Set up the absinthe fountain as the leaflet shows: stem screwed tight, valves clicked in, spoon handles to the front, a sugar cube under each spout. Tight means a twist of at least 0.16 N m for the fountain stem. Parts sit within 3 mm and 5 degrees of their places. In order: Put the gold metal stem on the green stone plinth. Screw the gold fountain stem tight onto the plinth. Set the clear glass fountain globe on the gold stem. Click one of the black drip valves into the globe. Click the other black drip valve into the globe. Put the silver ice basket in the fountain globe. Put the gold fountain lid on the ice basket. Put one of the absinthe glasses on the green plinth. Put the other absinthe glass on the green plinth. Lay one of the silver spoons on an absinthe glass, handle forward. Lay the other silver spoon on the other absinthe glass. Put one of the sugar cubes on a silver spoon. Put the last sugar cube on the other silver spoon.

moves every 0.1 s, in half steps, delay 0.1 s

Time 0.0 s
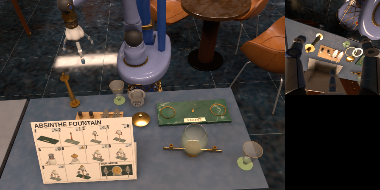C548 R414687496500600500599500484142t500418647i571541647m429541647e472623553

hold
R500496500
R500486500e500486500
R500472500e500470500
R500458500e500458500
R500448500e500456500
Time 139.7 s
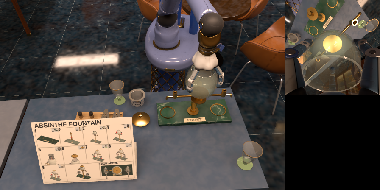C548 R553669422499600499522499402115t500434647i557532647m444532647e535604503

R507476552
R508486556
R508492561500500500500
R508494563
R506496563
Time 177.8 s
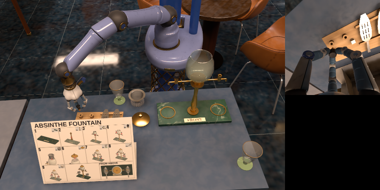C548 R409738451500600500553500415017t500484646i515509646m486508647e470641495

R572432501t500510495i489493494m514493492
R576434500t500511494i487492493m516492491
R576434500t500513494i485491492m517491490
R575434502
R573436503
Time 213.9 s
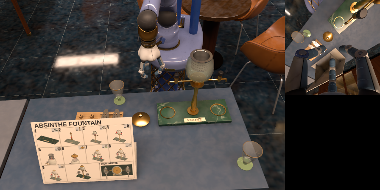C548 R500686447501600500534500406040t500470647i524514646m477513647e520594520

R461574492t500503499i498499499m503498499
R463574491t500507498i495497498m506497498
R464576493t500501500i500500501m501500500
R472580497t500503499i496498499m503498499
R481584500t500498502i503502502m496502502
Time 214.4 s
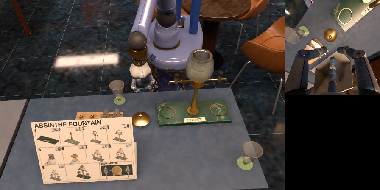C548 R491706445501600500534500406031t500475646i520512646m481511645e515600509

R489586499t500499501m496502501
R494584500
R496586501
R496582499
R496576501
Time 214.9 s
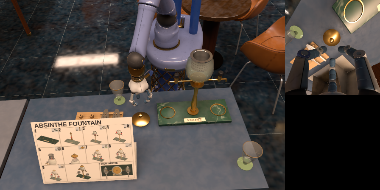C548 R489730445501600500534500406036t500474647i522513647m478513646e510609497

R496564501
R497552503
R496544501
R498532501
R500522500
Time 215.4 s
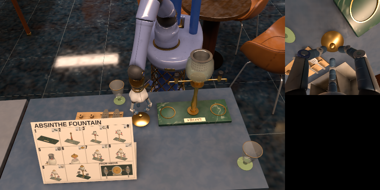C548 R488743445500600500534500406036t500474647i522513647m477513646e507615491

R500512500
hold
hold
hold
R500502500t500502499i498498499m501499499
R500508500t500506498i493496497m506496498
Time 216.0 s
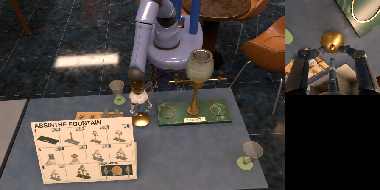C548 R488745445500600499534499406035t500475646i522513647m478513646e507617490

R498514501t500501500i498499500m501499500
R499518503t500504499i494497498m506497498
R501522502t500499501i502501501m499501501
R501524502t500499501i502501501
R500522500
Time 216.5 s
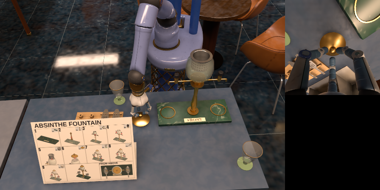C548 R488750445500600499534499406027t500478646i518510645m481511645e506619488

R499520498
R499514498
R499510498
R500506500
R500502500
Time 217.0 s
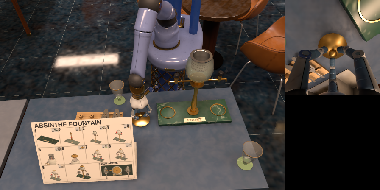C548 R487754445500600499534499406030t500477647i520512647m480511646e505623485

hold
Rt500503500i498499500m502499500
Rt500505500i496497500m504498500
Rt500505500
Rt500505500i496497500m504498500
Rt500505500i496498500m504498500
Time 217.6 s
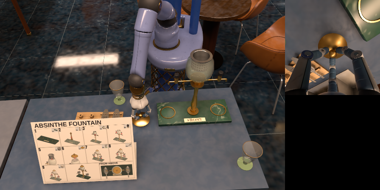C548 R487754445500600499534499406021t500482647i516509647m484510646e505623485

Rt500505500i499500500
Rt500502499i497498498m502499499
Rt500507496i490494495m508495496
Rt500509495i487492493m511493494
hold
hold
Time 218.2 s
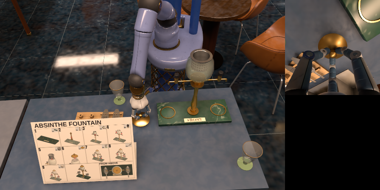C548 R487754445500600499534499406017t500485646i515508646m485508646e505623485

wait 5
R500496500
R500494500
R501490502
R501488502
R501486502
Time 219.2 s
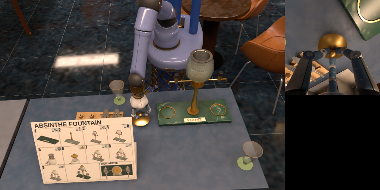C548 R487753445500600499534499406017t500485646i515508646m485508646e505621486

R501486502
R501490502t500510495i487493493m513493493
R500492500t500511495i485492492m514492492
Rt500512494i484491491m516492491
hold
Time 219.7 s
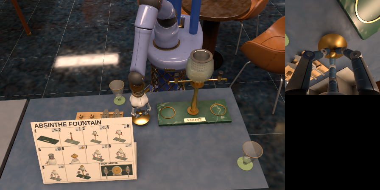C548 R488750445500600499534499406017t500485646i515508646m486509646e505620487

hold
R500494500m515491491
R500486500
R500478500
R500472500
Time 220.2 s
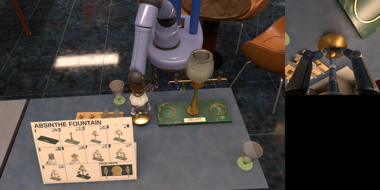C548 R488748445500600499534499406016t500485646i515508646m486509646e506618488

R502466499
R503458501502498499500
R503450501
R503446501
R505438503
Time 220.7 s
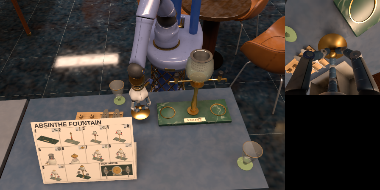C548 R488738445500600500535500406016t500485646i515508646m486509646e508613493

R505432503
R505428503
R503430501
R502428499
R504426499i483492491
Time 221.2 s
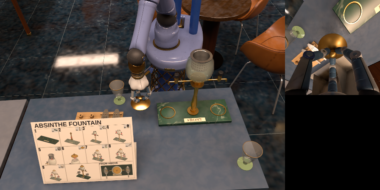C548 R489718446500600500535499406016t500485646i515508646m486509646e512603504

R504428499
R504428501
R509430501
R513430500
R520434502
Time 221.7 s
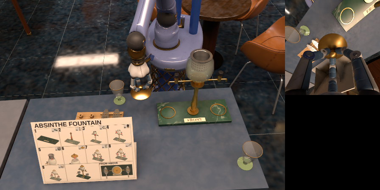C548 R491701446500600500535500406016t500485646i515508646m486509646e515599512

R525438504
R529436505
R532434506
R531434504
R528436503
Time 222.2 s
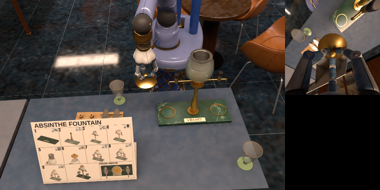C548 R499682447500600500535500406016t500485646i515508646m486509646e520594522

R531434504
R531432504
R529432505
R527434504
R527436504
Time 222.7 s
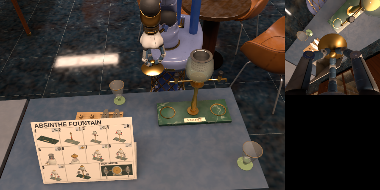C548 R507664448500600500535500406016t500485646i515508646m486509646e522592528

R528434503500500500500
R531434504
R531438504
R538452506
R549468507
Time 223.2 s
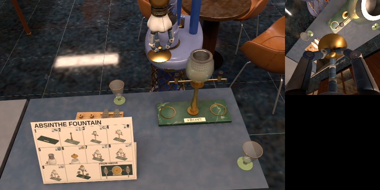C548 R514649449500600499535499406016t500485646i515508646m486509646e524591530

R560482509
R566494509
R570500508
R570500506
R570498506
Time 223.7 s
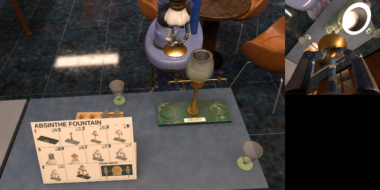C548 R533646452500600500535500406016t500485646i515508646m486509646e527591532

R570496508
R571498510
R569500511
R562502509
R552504506
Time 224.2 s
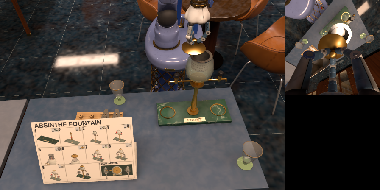C548 R551646454500600500535500406016t500485646i515508646m486509646e530591532

R537512503
R523520501
R513522502
R506522500
R502518499
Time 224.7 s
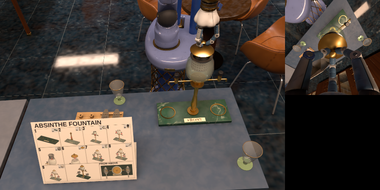C548 R557651454500600500535500406016t500485646i515508646m486509646e531591531

R499514498
R498506501
hold
hold
hold
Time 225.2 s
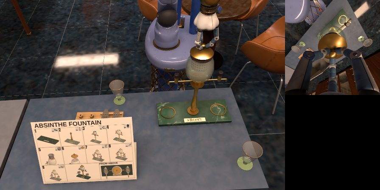C548 R557653454500600500535500406016t500485646i515508646m486509646e531591531

R500500500
R500502500
R501504502
R501504502
R501504502
hold
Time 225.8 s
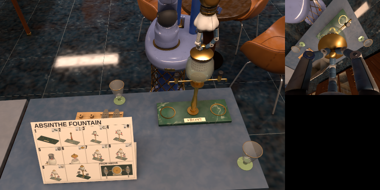C548 R557654455500600500535500406016t500485646i515508646m486509646e531591531

R498502501
R498502501
R500504500
Ri483493490m514490491
R500502500
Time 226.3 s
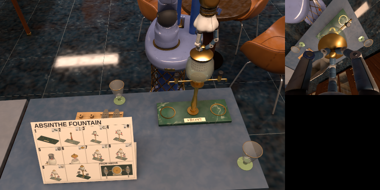C548 R557655455500600500535500406016t500485646i515508646m486508646e531591531

R500504500
hold
R500502500
R500502500
R500504500
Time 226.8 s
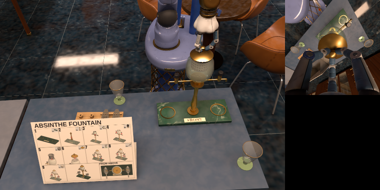C548 R558656455500600500535500406016t500485646i514509646m485508646e531591531

R500504500i484492491m516492491
R498502501
R499504503
hold
R500498500
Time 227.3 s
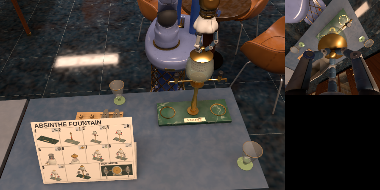C548 R557657455500600499535499406016t500485646i514509646m485508646e531591531

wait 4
Ri485491492
R500500500t500507497i490494495m511494495
Rt500502499i497499499m503499499
Rt500499500i500501500m499500500
Rt500499500i501501500m499501500
Rt500498500i501501500m499501500
Rt500498500i502501500m498501500
Rt500493500i505503500m494503500
hold
